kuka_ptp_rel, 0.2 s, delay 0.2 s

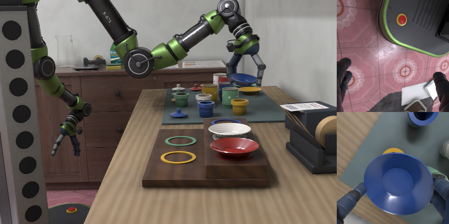R joints 42 24 100 -27 -94 -143, 452 -621 901, 1 1 -100, -3 100 1, 81, tips 0 -50 145, 12 49 146, -12 49 147. L joints 20 0 53 -4 -110 -6, 218 279 484, -28 -11 -95, -93 -23 30, 126, tips 0 75 145, 12 -74 147, -12 -74 147. Torso joints 549. Base. Camera -603 -1444 1114, 64 74 -23, 75 -66 -3

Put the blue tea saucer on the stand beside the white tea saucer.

R: PTP_REL {A1 5.03, A2 -0.91, A3 0.94, A4 0.84, A5 0.54, A6 -1.48}
R: GRIP(78.5)
R: SET_thumb({thumb_x 0.0, thumb_y -0.1, thumb_z -1.0})
R: SET_index({index_x 0.0, index_y 0.9, index_z -0.6})
R: SET_middle({middle_x 0.0, middle_y 1.3, middle_z -1.6})
